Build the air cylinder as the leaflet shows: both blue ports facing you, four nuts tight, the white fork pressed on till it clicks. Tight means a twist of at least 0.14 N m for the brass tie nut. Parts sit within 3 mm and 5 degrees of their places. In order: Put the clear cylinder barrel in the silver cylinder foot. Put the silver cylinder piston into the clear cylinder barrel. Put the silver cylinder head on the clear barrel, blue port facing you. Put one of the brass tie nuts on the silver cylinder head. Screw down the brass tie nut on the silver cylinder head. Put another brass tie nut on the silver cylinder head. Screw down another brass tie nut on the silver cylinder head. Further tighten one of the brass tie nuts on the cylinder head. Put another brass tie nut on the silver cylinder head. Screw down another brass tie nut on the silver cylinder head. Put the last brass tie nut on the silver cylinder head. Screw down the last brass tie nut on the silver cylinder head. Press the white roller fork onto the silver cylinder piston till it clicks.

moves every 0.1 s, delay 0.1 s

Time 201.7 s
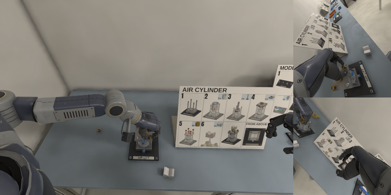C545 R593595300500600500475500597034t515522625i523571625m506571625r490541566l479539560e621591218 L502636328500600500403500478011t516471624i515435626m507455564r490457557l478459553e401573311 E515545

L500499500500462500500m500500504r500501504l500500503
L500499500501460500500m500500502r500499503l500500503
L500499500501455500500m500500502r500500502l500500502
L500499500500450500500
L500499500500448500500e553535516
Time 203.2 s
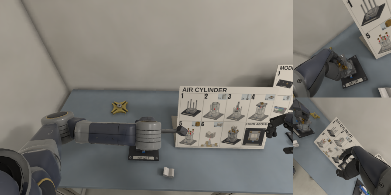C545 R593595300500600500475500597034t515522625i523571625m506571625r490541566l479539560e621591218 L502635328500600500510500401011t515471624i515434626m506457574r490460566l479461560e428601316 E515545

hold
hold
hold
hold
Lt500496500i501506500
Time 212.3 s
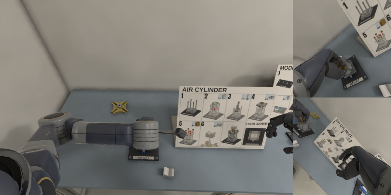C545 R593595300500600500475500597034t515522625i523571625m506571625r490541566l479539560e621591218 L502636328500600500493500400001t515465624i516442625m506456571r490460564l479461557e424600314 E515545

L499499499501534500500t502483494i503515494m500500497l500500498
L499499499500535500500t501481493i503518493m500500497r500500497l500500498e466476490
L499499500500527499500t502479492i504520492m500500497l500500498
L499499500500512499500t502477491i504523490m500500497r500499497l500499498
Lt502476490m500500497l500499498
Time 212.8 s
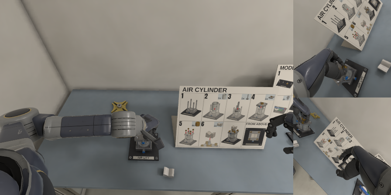C545 R593595300500600500475500597034t515522625i523571625m506571625r490541566l479539560e621591218 L502636328499600500438500421001t516465624i518443625m506456567r490460560l479460554e407590310 E515545

Lt504483494i496514493m500500497r500499498l500499498
Lt507486495i499513494r500499498l500499498
Lt504492498i501507498m500500499r500500499l500500499
Lt499499499i502501500m500500502r500500501l500501501
L499499500500501500500t497501499i502499500m500500502l500500501
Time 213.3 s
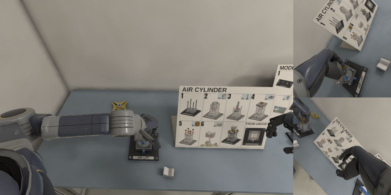C545 R593595301500600500475500597034t515522625i523571625m506571625r490541566l479539560e621591218 L502636328500600500437500423001t514465624i517443625m506456563r490459557l478459551e406589309 E515545

L499499499500505500500t497502500i501498500l500500501
L499499499500506500500t499503500i501497500
Li501497500
Li500497500m500500501r500501501l500500501
Lt502502500i498497500m500501505r500500503l500500503
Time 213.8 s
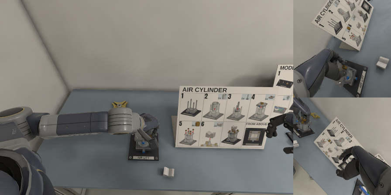C545 R593595300500600500475500597034t515522625i523571625m506571625r490541566l479539560e621591218 L502635328500600500432500427006t512469624i519439625m506456565r491459558l478459553e405588309 E515545

Li497498500m500500506r500500504l501502505
Li497498500m500500506r500500503
Lt502501501i498499500m500500504
L500501498m500500502r500500502l500500502
Lm500500502r499500503
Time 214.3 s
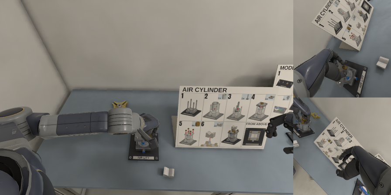C545 R593595300500600500475500597034t515522625i523571625m506571625r490541566l479539560e621591218 L502635328500600500432500427010t514471624i516436625m506457572r491460562l479461557e405588309 E515545

Li499500500l500500502
Lr500500502
hold
Lt500495500i500504500r500500501
Lt500494500
L499499499500501500500t500494500i501505500
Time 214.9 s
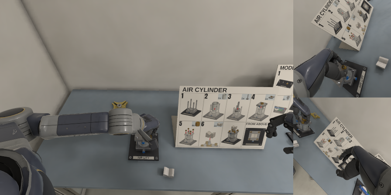C545 R593595300500600500475500597034t515522625i523571625m506571625r490541566l479539560e621591218 L502636328500600500432500427008t515469625i515437625m506457574r490460566l479461560e405588309 E515545

L499499499500502500500t500498500i500501500
L499499500500503500500t500491497i501508498m500500499r500500499l500500499
L499500500500507500500t502483494i503516494m500500497r500500497l501500497
L500500499500513499500t502479492i503519492e492487499
L500499499500520500500t502481493m500500497r500500497
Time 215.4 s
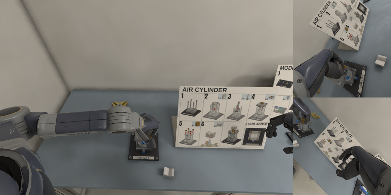C545 R593595301500600500475500597034t515522625i523571625m506571625r490541566l479539560e621591218 L502636328500600500426500433000t515464624i516442625m507457572r490460564l479461558e404587309 E515545

L499500499500526500500t502480492i503518493m500500497r500500497l501499497
L499500499500531500500m500500497
L499500499500533500500m500500497r500500497
L500500499500534500500t501482493m500500497r500499497l500500498
L500499499500532499500
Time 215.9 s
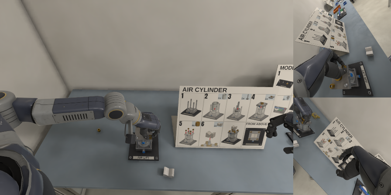C545 R593595301500600500475500597034t515522625i523571625m506571625r490541566l479539560e621591218 L502636328499600500401499487000t516464624i516442625m507456568r490460560l479460554e401573311 E515545

L500499499500521499500t501483494i503517494m500500497r500499497l500500498
Li503516494m500500497l500499498
Lt501484494i502515494r500499498
Lt501485495i502514495m500499498
Lt501489496i501510496
Lt500496499i501503499m500500501
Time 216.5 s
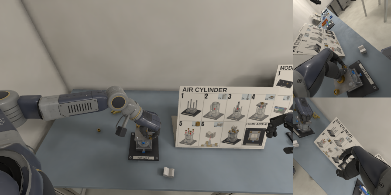C545 R593595300500600500475500597034t515522625i523571625m506571625r490541566l479539560e621591218 L502636328500600500400500505001t515465624i516442625m507455563r490458556l479459551e402574312 E515545

L500500499500497500500t500501500i500499500m500501501r500501501
L499500499500484500500t500502500i500498500
L499500498500471500500t500503500i500496500e493510491
L499500498500463500500t500504500i500496500e497542483
L499500499500458500500e505554483
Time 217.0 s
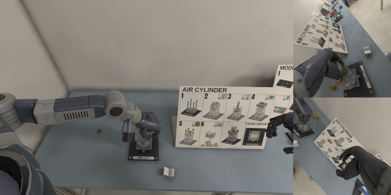C545 R593595300500600500475500597034t515522625i523571625m506571625r490541566l479539560e621591218 L502636328500600500403500476005t515467624i516439625m507456564r490459557l479459552e401575310 E515545

L499499500500456500500t501503500m500500501l500501501
L500498501501457500500m500500502r500500501
L500499501501469500500m500500505r500500504l500501502
L499499500501486500500i499499500r500501504l501501505
Lr500500506
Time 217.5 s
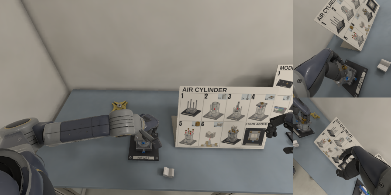C545 R593595301500600500475500597034t515522625i523571625m506571625r490541566l479539560e621591218 L502635328501600500440500420010t516471624i516436625m507457568r491459559l478460553e407597306 E515545

Lm499500502l500500503
L499500499m499500502r499499503l500500502
Lr499500502l500500502
Lt499495500i500504500m500500504r500500502l500500502
hold
L499500499500501500500i500505500
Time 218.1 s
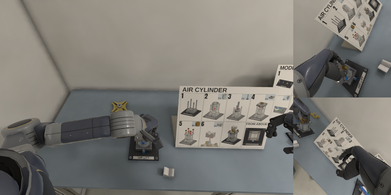C545 R593595300500600500475500597034t515522625i523571625m506571625r490541566l479539560e621591218 L502635328500600500440500420009t515470624i515435625m506457571r490460565l479461559e408598306 E515545

L499500499500502500500t500498500
L499500499500504500500t501491497i501509497m500500499r500500499l501500499
L499500499500508500500t502480492i503519492m500500497r500500497l501500497
L499500499500514500500t503474488i505524488
L500499499500521500500t503473488i505525488m500500497r500500497
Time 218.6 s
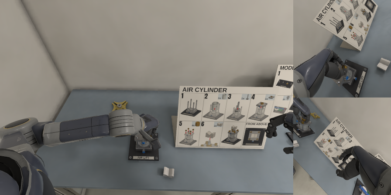C545 R593595301500600500475500597034t515522625i523571625m506571625r490541566l479539560e621591218 L502636328500600500435500424001t515465624i516442625m506457573r490459565l479461558e407596305 E515545

L500499499500528500500t504470486i506528485m500500497r500500497l500500498
L500499498500532500500m500500497l500500498
L499499498500533500500t504471486i506527486m500500497r500500497l501499498
L499500499500534500500t504473487i505525487m500500497r500500497l501499498
L500499499500531500500t503475488i505524488m500500497l500499498
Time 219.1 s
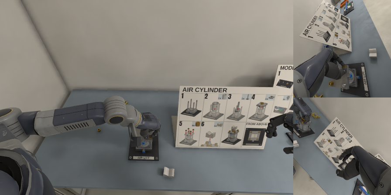C545 R593595300500600500475500597034t515522625i523571625m506571625r490541566l479539560e621591218 L502636328499600500406500466000t515464623i516442624m506456568r491460561l479461555e401585306 E515545

L500499498500518499500t503476489i505523489m500500497r499499497l500500498
Lt502476490m500500497l500499498
Li504522490
Lm500499498r500499499l500499499
Lt503477490
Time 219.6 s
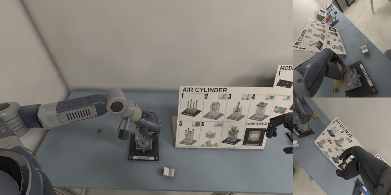C545 R593595300500600500475500597034t515522625i523571625m506571625r490541566l479539560e621591218 L503636328500600500400500494000t515464623i516442624m507456564r490459557l479459551e402582308 E515545

Lt503479492i502520491
Lt502490497i500509497
L500499498500499500500t501501500i498500500m500501501r500501500
L500500497499486501500t502502500i495497500e500512495
L499500498500469501500t503503500i499496500e502535484
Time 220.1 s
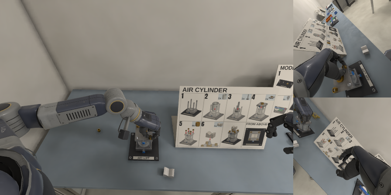C545 R593595300500600500475500597034t515522625i523571625m506571625r490541566l479539560e621591218 L503636328500600500400500494001t512465623i519442625m506455563r490458557l479459551e401582308 E515545

L499499500500458500500t502502500i499497500
L499499501501455500500e514534491
L499499500501454500500t500501500i499499500
L500499500501453500500
L500499500501462500500t500502500i499500500m500500503r500500503l500501501
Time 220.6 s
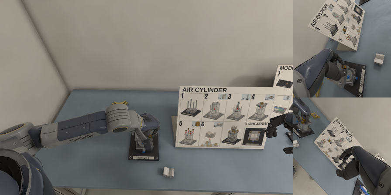C545 R593595301500600500475500597034t515522625i523571625m506571625r490541566l479539560e621591218 L502636328500600499429500429006t514468623i517438625m507456564r490459557l479459551e407601302 E515545

L499499500501481500500t501503500i499499500m500500506r500501504l500502505
Lt501503501i499498501m500501507
Lm500500503r500500506
L499500499i499498500m500500502
L500500499500510500500m500500502l500500502e490491501
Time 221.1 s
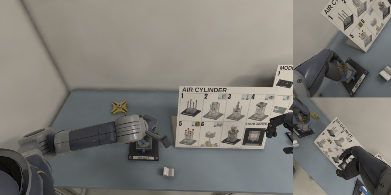C545 R593595301500600500475500597034t515522625i523571625m506571625r490541566l479539560e621591218 L502635328500600500458500409010t515471624i516436626m507457570r490460561l478461556e415607303 E515545

L500501499500528500500m500501503r500500502
L498500499500531500500m500500502
L497499499500516500500m500500502r500500501l501500502
hold
Lm500499501
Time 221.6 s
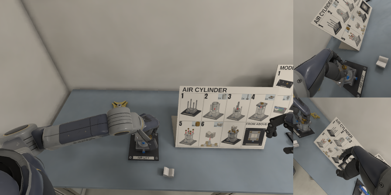C545 R593595300500600500475500597034t515522625i523571625m506571625r490541566l479539560e621591218 L502636328500600500430500428011t515472624i515435625m507457573r490460566l478461558e407600302 E515545

Ll500500501
Lt500495500i500504500
hold
Lt500495500
Lt500496500i501504500
